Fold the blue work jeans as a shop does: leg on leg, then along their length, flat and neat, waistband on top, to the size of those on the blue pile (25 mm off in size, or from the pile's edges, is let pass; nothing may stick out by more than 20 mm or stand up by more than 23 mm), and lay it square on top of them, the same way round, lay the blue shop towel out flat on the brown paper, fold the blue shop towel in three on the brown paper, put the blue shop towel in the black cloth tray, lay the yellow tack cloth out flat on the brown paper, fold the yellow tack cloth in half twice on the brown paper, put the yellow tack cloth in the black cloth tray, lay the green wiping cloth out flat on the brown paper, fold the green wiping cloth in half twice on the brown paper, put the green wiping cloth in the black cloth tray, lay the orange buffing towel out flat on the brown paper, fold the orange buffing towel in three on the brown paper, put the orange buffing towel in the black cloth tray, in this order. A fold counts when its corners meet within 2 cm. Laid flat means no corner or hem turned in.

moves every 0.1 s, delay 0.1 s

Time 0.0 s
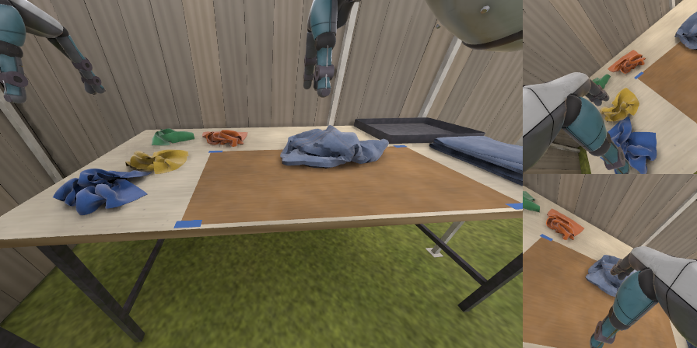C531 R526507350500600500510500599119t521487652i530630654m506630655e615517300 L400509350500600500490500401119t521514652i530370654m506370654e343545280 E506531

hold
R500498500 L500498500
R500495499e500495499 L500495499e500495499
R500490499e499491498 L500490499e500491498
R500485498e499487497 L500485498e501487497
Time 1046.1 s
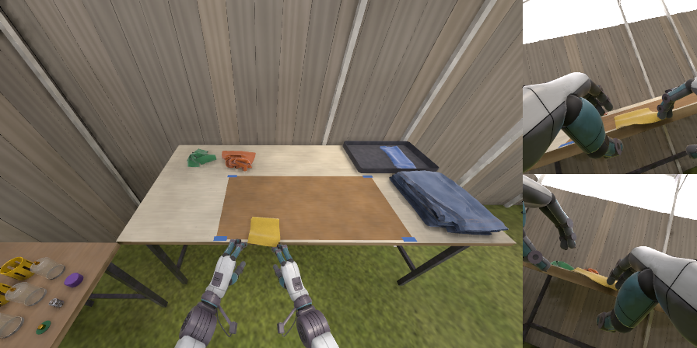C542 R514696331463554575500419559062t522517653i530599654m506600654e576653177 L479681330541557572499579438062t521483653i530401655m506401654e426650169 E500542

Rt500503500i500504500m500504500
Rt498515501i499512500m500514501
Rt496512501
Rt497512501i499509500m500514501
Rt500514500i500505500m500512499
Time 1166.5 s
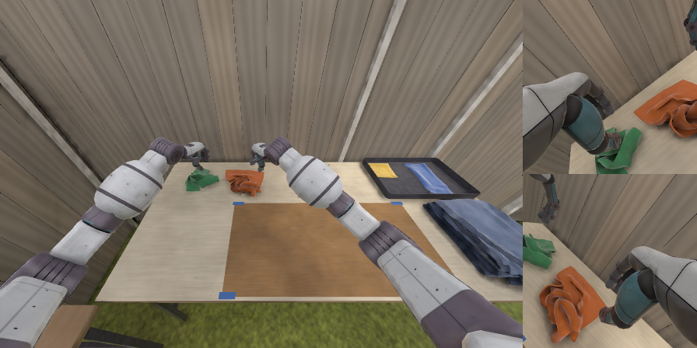C542 R494640424491597524467474591041t521528653i530589654m506589654e589623309 L425639427505597525483526405040t521472653i530411654m506412655e372618286 E500542

B500527500
B500526500
B500524500
B500523500
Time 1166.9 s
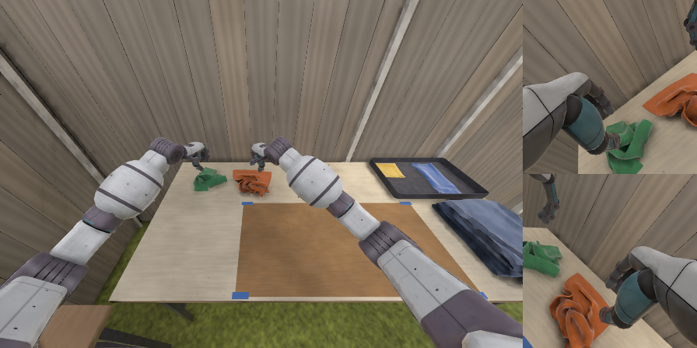C542 R494640424491597524467474591041t521528653i530589654m506589654e589623309 L425639427505597525483526405040t521472653i530411654m506412655e372618286 E500542

B500521500
B500520500
B500519500
B500517500
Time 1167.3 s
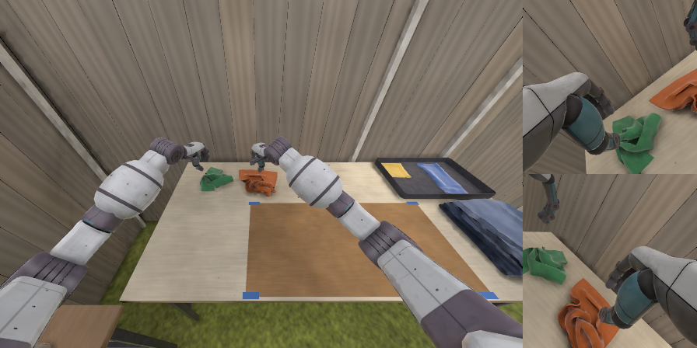C542 R494640424491597524467474591041t521528653i530589654m506589654e589623309 L425639427505597525483526405040t521472653i530411654m506412655e372618286 E500542

B500515500
B500514500
B500513500
B500511500
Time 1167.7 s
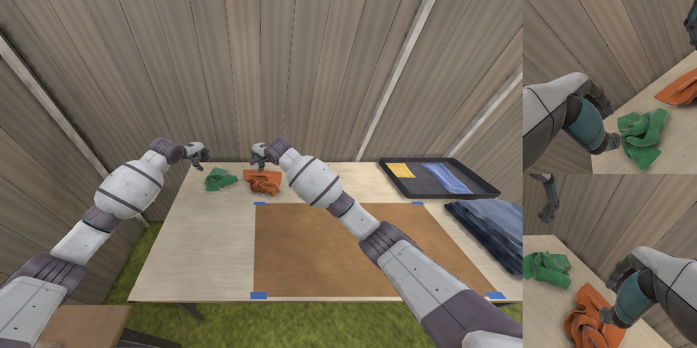C542 R494640424491597524467474591041t521528653i530589654m506589654e588623309 L425639427505597525483526405040t521472653i530411654m506412655e372618286 E500542

B500510500
B500508500
B500506500
B500505500
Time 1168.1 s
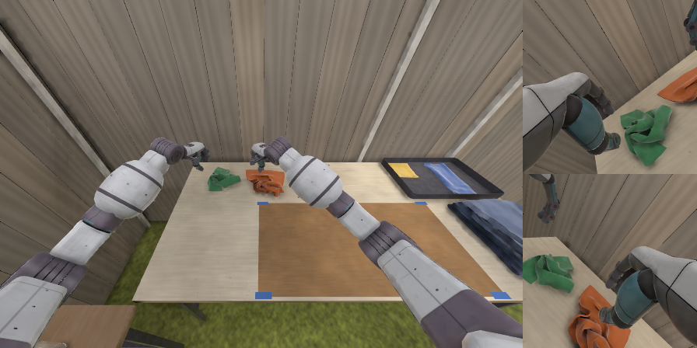C542 R494640424491597524467474591041t521528653i530589654m506589654e588623309 L425639427505597525483526405040t521472653i530411654m506412655e371618286 E500542

hold
hold
hold
R490505499498499500500 L498501504500501500500
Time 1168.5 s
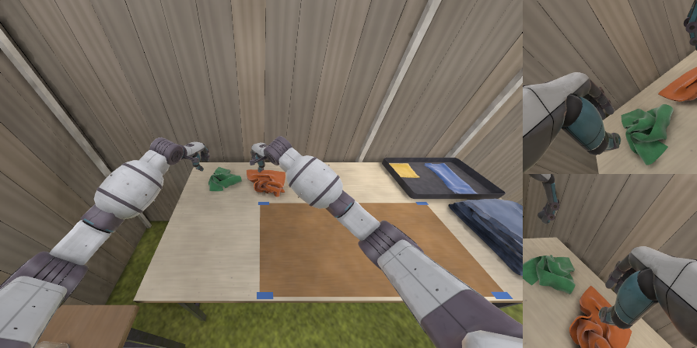C542 R494640424491597524467474591041t521528653i530589654m506589654e588623309 L425639427505597525483526405040t521472653i530411654m506412655e371618286 E500542

R478511498496498500500 L494502507500503500500
R473514497495498500500 L492504509500503500500
R473513497494498500500 L492504508500503500500
R474512497495498500500 L493503508500504500500
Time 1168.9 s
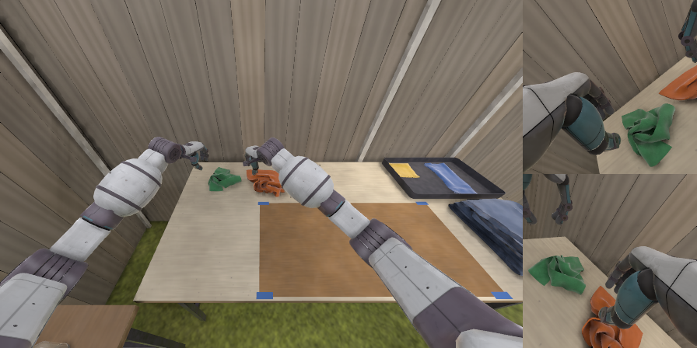C542 R486645423491598518465480591041t521528653i530589654m506589654e582623311 L423640430506597525479526406040t521472653i530411654m506412655e371617288 E500542

R475512497495498501500 L494502508500504500500
R475514497495498501500 L494503508500503500500
R475514498495498500500 L493503508500503500500
R474513498495498500500 L492502508500503500500
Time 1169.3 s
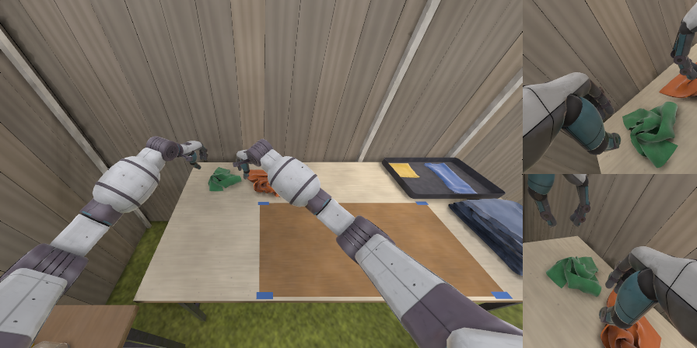C542 R474650422489599510462487592041t521528653i530589654m506589654e572623314 L420642433507597524474525407040t521472653i530411654m506412655e370615290 E500542

R474513497495498500500 L492503509500503500500
R475515498495498500500e480496507 L494504509500503499500
R477516499494499500500 L495503509500503500500
R478516500494499500500 L495503509500502500500
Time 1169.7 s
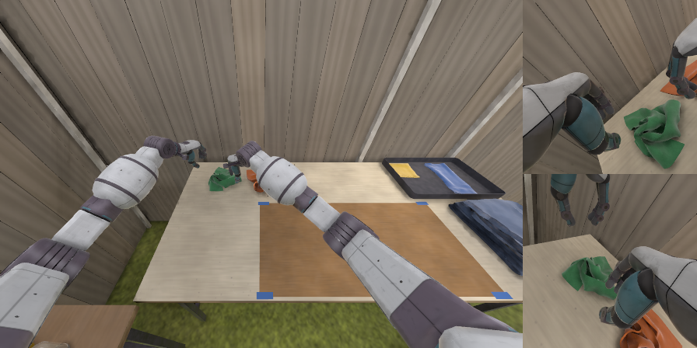C542 R463657420490599501459495591041t521528653i530589654m506589654e563622317 L417643437508597524470525408040t521472653i530411654m506412655e371613292 E500542

R477517500494499500500 L495503510500502500500
R476518500494499500500 L495505509
R476517501494499500500 L495504510500502500500
R477517501494499500500 L495503510
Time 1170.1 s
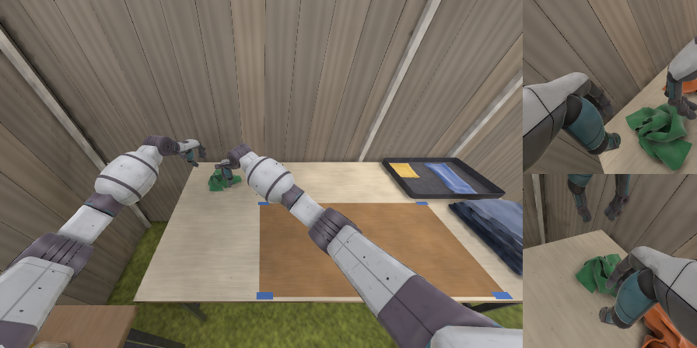C542 R453664420490599491458504591041t521528653i530589654m506589654e552620319 L415645441509597523467525409040t521472653i530411654m506412655e373612295 E500542

R478518500495499500500 L495503510500502500500
R478519499495500500500e479485508 L495504509499502501500
R479519500495500500500e483478513 L494503510499502501500
R487521503e489480512 L493503513500503500500
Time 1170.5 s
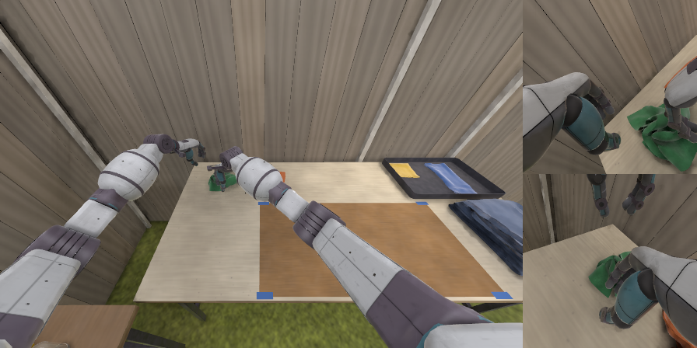C542 R443673420490598482457512589041t521528653i530589654m506589654e540616322 L413646446509597522464524410040t521472653i530411654m506412655e375610300 E500542

R494526502499500500500e494488508 L494508513500503500500
R499517502 L496504509500502500500
hold
hold
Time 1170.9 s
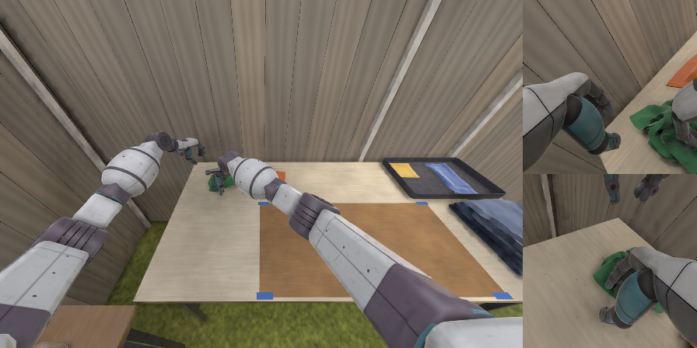C542 R440681420491597480457515589041t521528653i530589654m506589654e536609325 L411648450510597521460524411040t521472653i530411654m506412655e379608304 E500542

hold
hold
hold
R501501501 L500501501
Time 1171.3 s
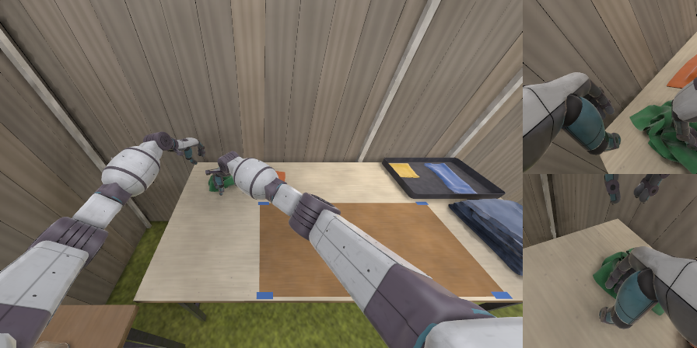C542 R440680420490598480457514589041t521528653i530589654m506589654e536610326 L411648450510597522460524411040t521472653i530411654m506412655e379608304 E500542

R501501501 L500501501
hold
R500499500
hold
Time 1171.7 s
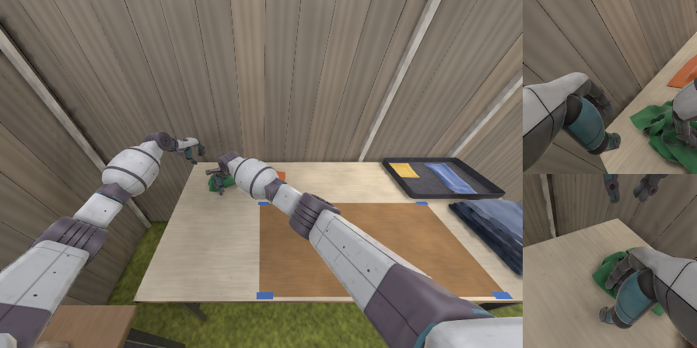C542 R440680420490598480457514589041t521528653i530589654m506589654e536610326 L411648450510597522460524411040t521472653i530411654m506412655e379608304 E500542

hold
R500503500e501497502
R500505500
R500506500e501495503
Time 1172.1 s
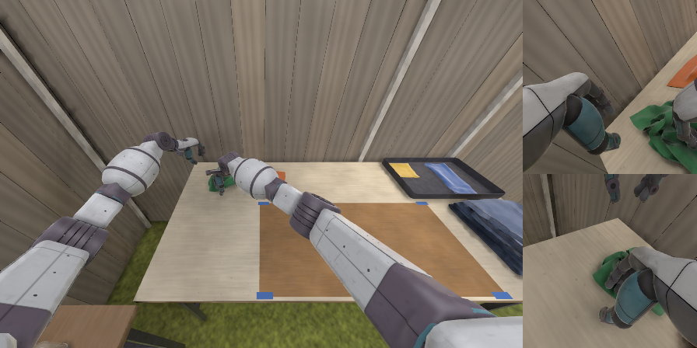C542 R440681420491598480457514589041t521528653i530589654m506589654e536609326 L411648450510597522460524411040t521472653i530411654m506412655e379608304 E500542

R500506500
hold
hold
hold
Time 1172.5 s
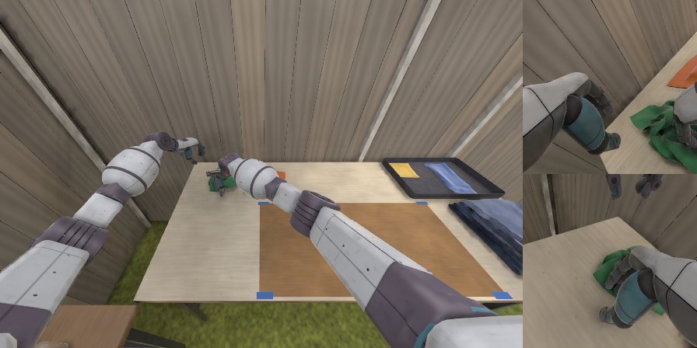C542 R440683421490598480457514589041t521528653i530589654m506588654e536608327 L411648450510597522460524411040t521472653i530411654m506412655e379608304 E500542

hold
hold
hold
hold
R500502500e502496502
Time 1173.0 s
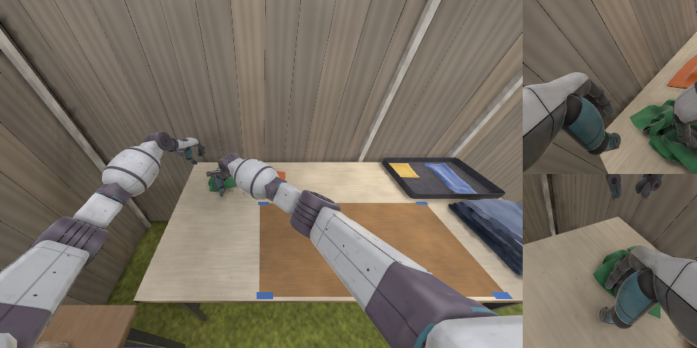C542 R440683421490598480457514589041t521528653i530589654m506588654e536608327 L411648450510597522460524411040t521472653i530411654m506412655e379608304 E500542

R500503500
hold
hold
hold
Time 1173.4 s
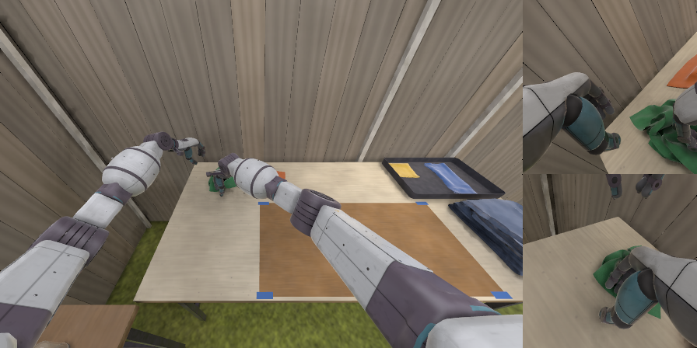C542 R440683421490598480457514589041t521528653i530589654m506588654e537607328 L411648450510597522460524411040t521472653i530411654m506412655e379608305 E500542

Rm501501501
R501502499
R503502493500501500500
R505502486
R506502483499502500500m499501501e521507498
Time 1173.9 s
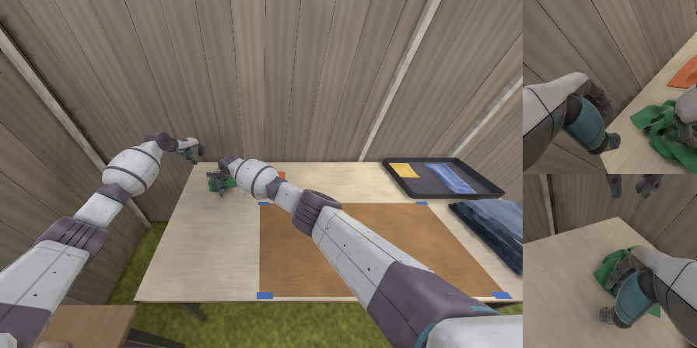C542 R441683420490598481457513589041t521527653i530589654m507588654e539608327 L411648450510597522460524411040t521472653i530411654m506412655e379608304 E500542

R506502482
R506502482499502500500
R506502483
R506502483498502500500
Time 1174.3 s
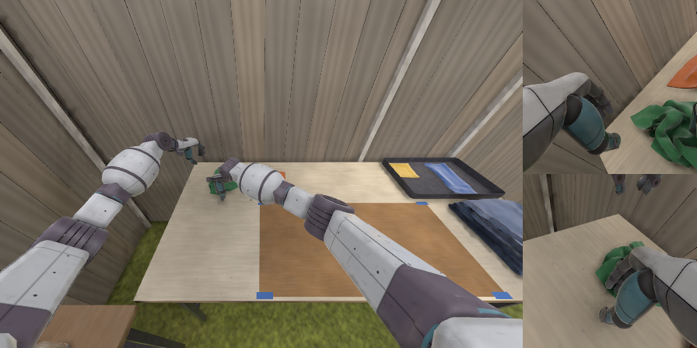C542 R443683412490598482460513591041t521527653i530589654m506588654e548611326 L411648450510597522460524411040t521472653i530411654m506412655e379608304 E500542

R506502483m500501501
R506503482499501500500
R507503483499502500500
R507503483
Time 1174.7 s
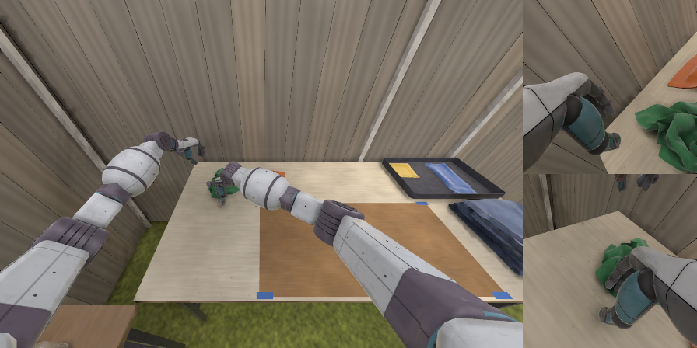C542 R445683405489598482462513592041t521527653i530589654m506589655e555615323 L411648450510597522460524411040t521472653i530411654m506412655e379608304 E500542

R507503483499502500500
R507503482
R507503483498501499500e513504495
R506503483498502499500
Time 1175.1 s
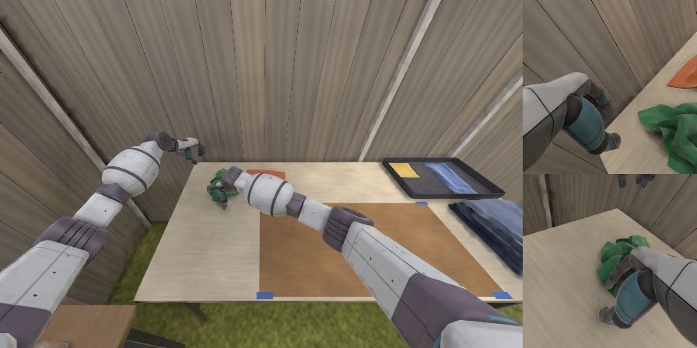C542 R448683398488598483464512593041t521527653i530589654m506589655e562618320 L411648450510597522460524411040t521472653i530411654m506412655e379608304 E500542

R505503484
R503503489
hold
hold
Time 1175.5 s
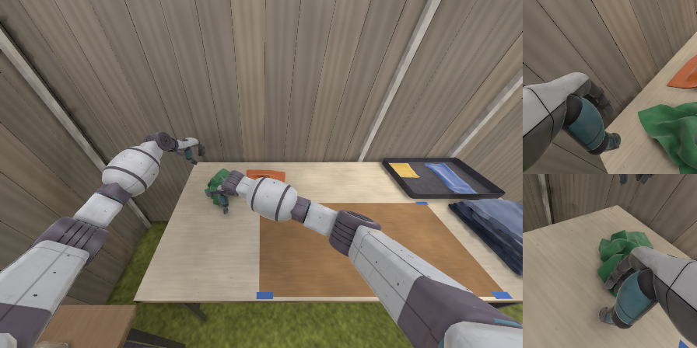C542 R450683392489598482466513593041t521527653i530589654m506589655e566620319 L411648450510597522460524411040t521472653i530411654m506412655e379608305 E500542

L500500501
Rm499500500
hold
hold
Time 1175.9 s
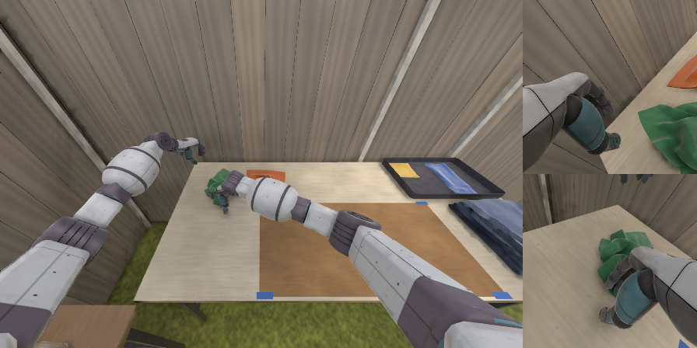C542 R450683392489598482466513593041t521527653i530589654m506588655e566620319 L411648450510597522460524411040t521472653i530411654m506412655e379608305 E500542

Rm500501501
hold
Rm500502501 L500503497499501500500
L500510490496504499500
Rm500502501 L501515484493506498500
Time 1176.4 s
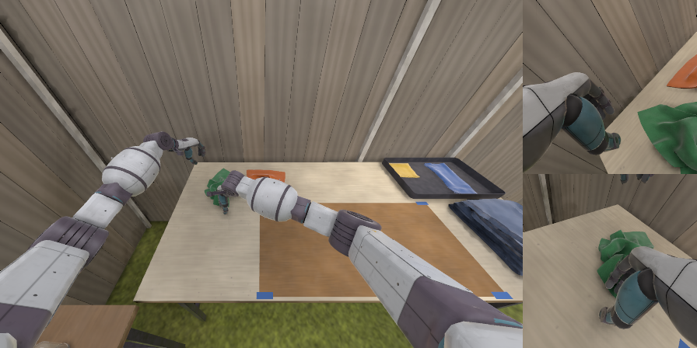C542 R450683392489598482466513593041t521527653i530589654m505588654e566620319 L411648450510597521460523411040t521472653i530411654m506412655e379608304 E500542

L501517483492506498500
L501516484492506499500
L501517484492506499500
Rm500502501 L502516484492506498500
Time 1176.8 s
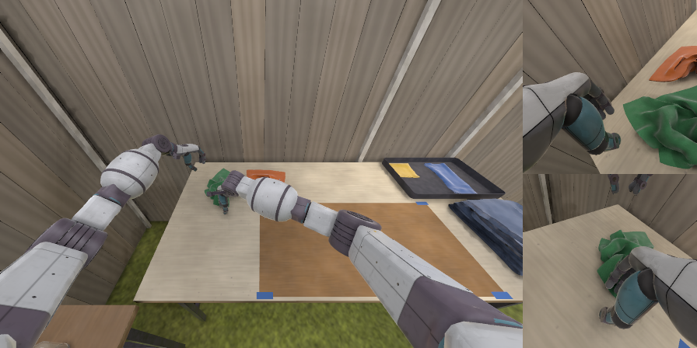C542 R450683392489598482466513593041t521527653i530589654m506588654e566620319 L411655442513599510452515413040t521472653i530411654m506412655e378608304 E500542

R500503499 L502517484491506498500
L501516483491507499500
Rm500503501 L502516483491507499500
Rm500503502 L503515482491506498500
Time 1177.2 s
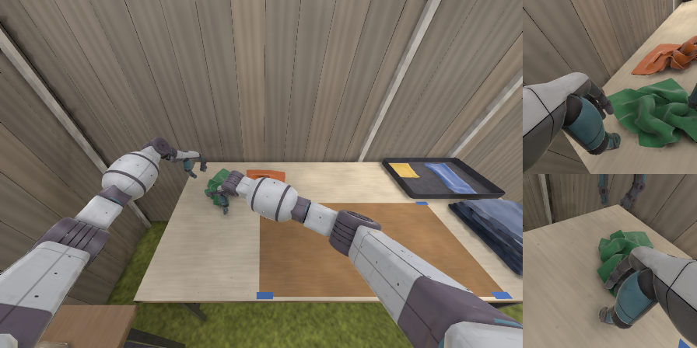C542 R450683392489598482466513593041t521527653i530589654m506588654e566620319 L412662434516599496444505417040t521472653i530411654m506412655e379609304 E500542

L504514482490506499500
L504513482489507499500
L505513482489507499500
L505514483490506499500
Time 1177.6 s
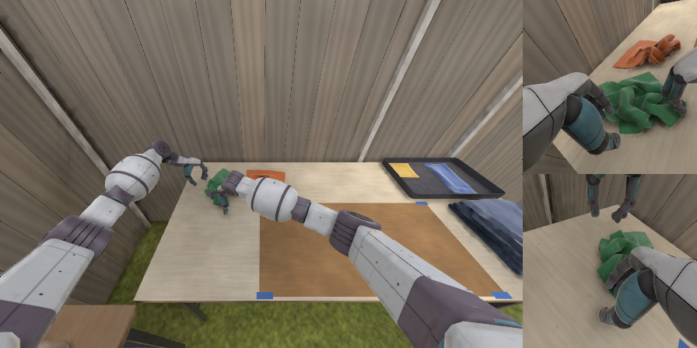C542 R450683392489598482466513593041t521527653i530589654m506588655e566620319 L414668425516597481436495423040t521472653i530411654m506412655e382608306 E500542

L505516485491506499500
L504518489493504500500
L503522495
L503520499
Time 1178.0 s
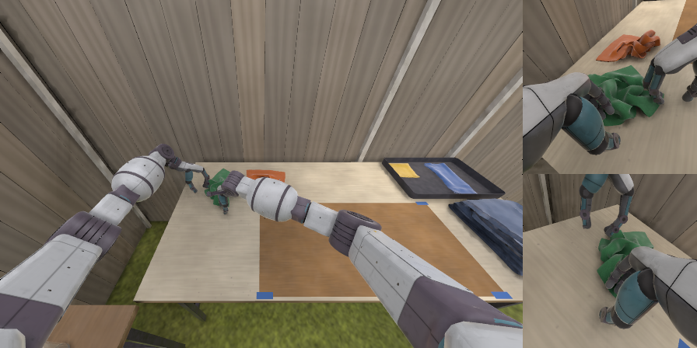C542 R450683392489598482466513593041t521527653i530589654m506588655e566620319 L416675418515593467430486430040t521472653i530411654m506412655e385609309 E500542

hold
hold
L499500501
Rm500504501
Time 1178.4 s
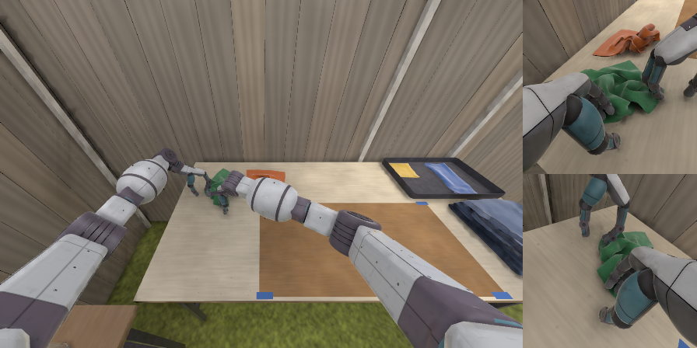C542 R450683392489598482466513593041t521527653i530589654m506588655e566620319 L416680417515593466430486430040t521472653i530411654m506412655e387610309 E500542

hold
L500501501
L500504501
L500506500
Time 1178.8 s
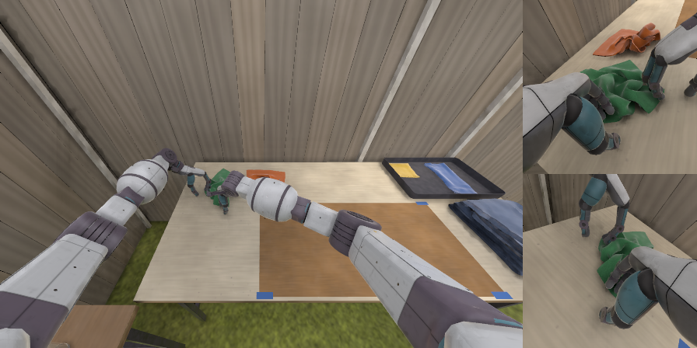C542 R450683392489598482466513593041t521527653i530589654m506588654e566620319 L416680417515593466430486430040t521472653i530411654m506412655e388610310 E500542

L500507500
L500506501e501497502
R500503500
hold
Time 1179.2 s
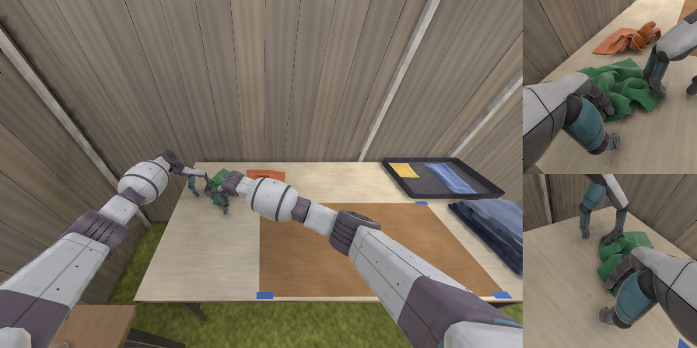C542 R450683392489598482466513593041t521527653i530589654m506589654e566620319 L416683418515593467430486430040t521472653i530411654m506413654e388610310 E500542

hold
R501503498 L495502493500499500500m500498500
R502503496499501500500 L491503487501497501500
R502503495 L488503484501496502500m500498501
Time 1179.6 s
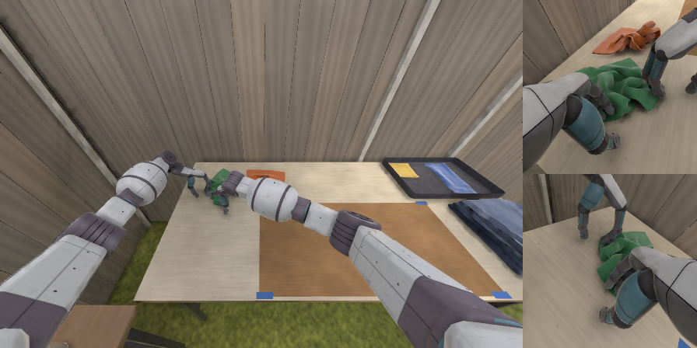C542 R450683391489598482466513593042t521527653i530589654m506590655e566620318 L415683416515593467431486429040t521472653i530411654m506412654e387610309 E500542

R502504494m500501501 L489502484500496501500
R502504495499501500500 L489502484500496501500
R503504495m500500501 L489503484500496501500m499499501
R503504494m500499500 L490503484500496501500m499500501
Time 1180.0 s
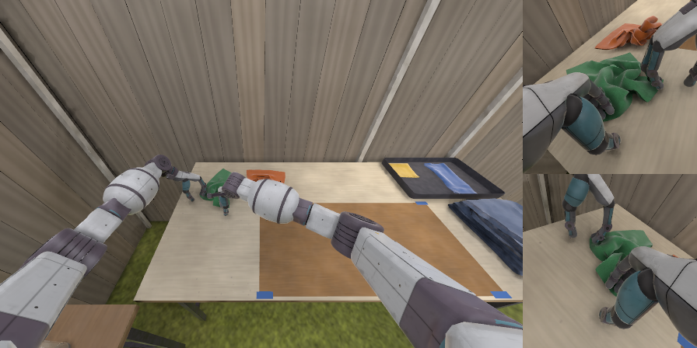C542 R451683389488598482467513594042t521527653i530589654m506591655e567621318 L411683410515594470436486425041t521472653i530411654m506411654e378613299 E500542

R503504493499501500500 L490503483500495501500
R503504492m500499500 L492503481500495501500
R503503492499501500500 L495503481500495501500
R504503492m499499501 L496503481500494501500
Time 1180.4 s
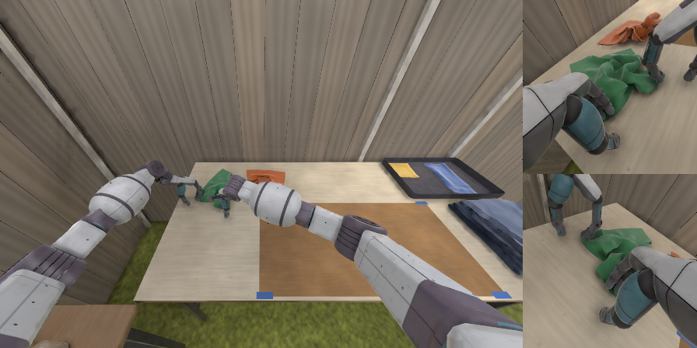C542 R453683386488598483468513594041t521527653i530589654m506589654e570622316 L407683403515595473442487420040t521472653i530411654m505411655e370615289 E500542

R505503491499501500500e508501498 L497503481500494501500
R505503491 L497503481499495501500
R504503491499501500500 L497503480499495501500
R504503491 L497503480500494501500
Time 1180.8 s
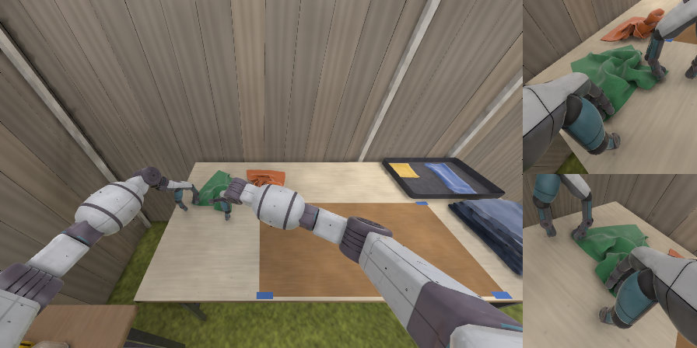C542 R454683383488598483469513594041t521527653i530589654m505587654e573623315 L406682395516596475449486415040t521472653i530411654m505411655e363616279 E500542

R504503491499501500500 L496503480500494501500
R504503490m500502502 L497503480499495501500m501500500
R504503490499501500500 L498503481499495501500e486494481
R505503491498502500500 L498503481500495501500
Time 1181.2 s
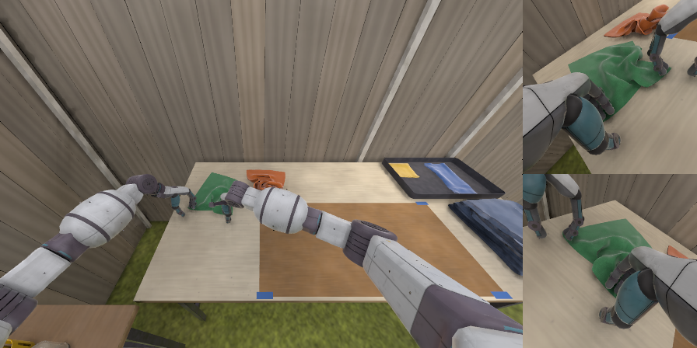C542 R456683379487598483471512595041t521527653i530589654m506588655e576624313 L405683387516596478456486411040t521472653i530411654m506411655e357615269 E500542

R505504490 L499503481500494501500
R505504490499501499500 L500503481499494501500
R505504489499501499500 L500503481499495501500
R505505489m500502500 L500503481500495501500m499500501
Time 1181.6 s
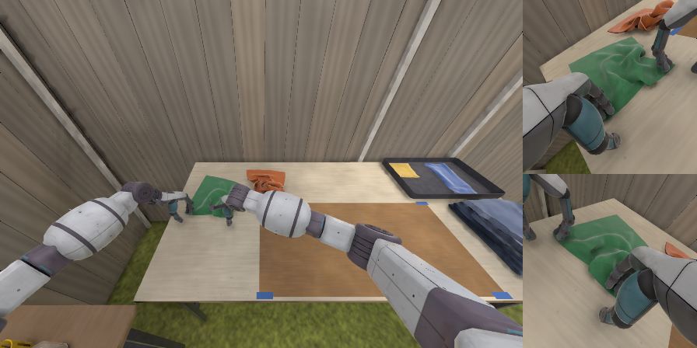C542 R458683375487598483472513595041t521527653i530589654m506588655e578626311 L404683379516597480464486408040t521472653i530411654m506412654e351612261 E500542

R505505489499501500500 L500503480500494501500
R505505490 L500502480499494502500
R505504490498501500500m500501501 L500502482499495501500m500499501
R503504494498501500500 L500502489
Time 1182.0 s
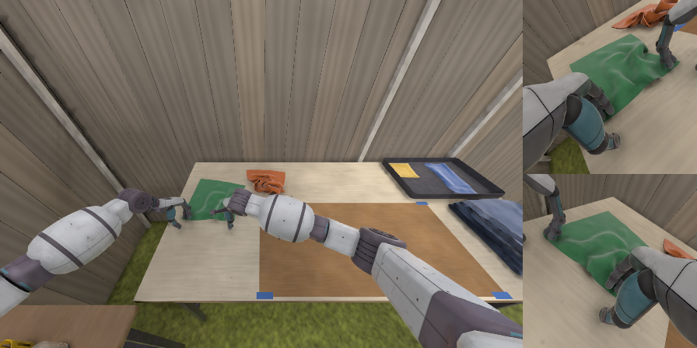C542 R460683370487598484473512596041t521527653i530589654m506589654e581627309 L404683371515597482473486405040t521472653i530411654m506412655e346609253 E500542

L500503496499499500500
hold
hold
R502504497499501500500e502499500 L499503498m500498500
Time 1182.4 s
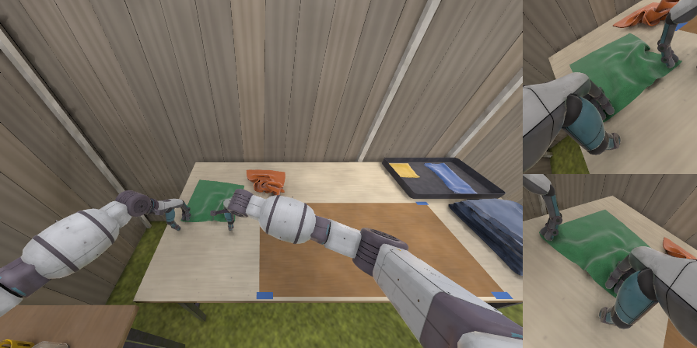C542 R460683369487598483474513596041t521527653i530589654m506588654e582627308 L404683369515597482474486404040t521472653i530411654m506413654e345608250 E500542

R503504495 L499503497499499500500
R504504494499501500500 L499503496
R503504495 L499502496499499500500
R502504497498501500500 Lm499499501
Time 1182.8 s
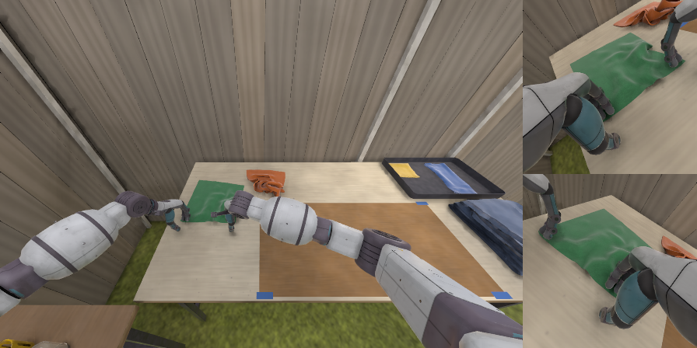C542 R461683368487598484475512596041t521527653i530589654m506588654e583627307 L404683368515597482475486404040t521472653i530411654m506411654e345608250 E500542

L499503499
hold
hold
B499500500
Rm499501502 B491498500
